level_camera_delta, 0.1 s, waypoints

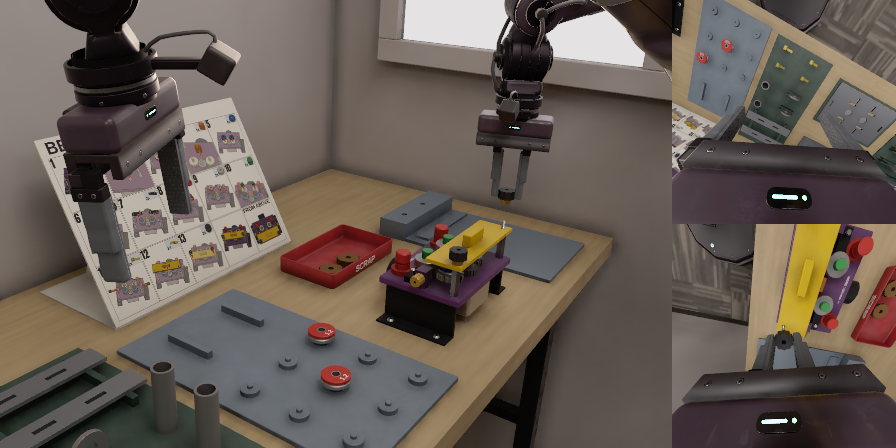R 287 358 1048, 0 100 -1, -95 0 31, 25. L -153 237 551, 11 99 9, -22 11 -97, 110. Base. Camera 541, 1 38 93, 100 -3 0

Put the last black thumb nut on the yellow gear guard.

R503503504500499499495 L500500500 B500500500
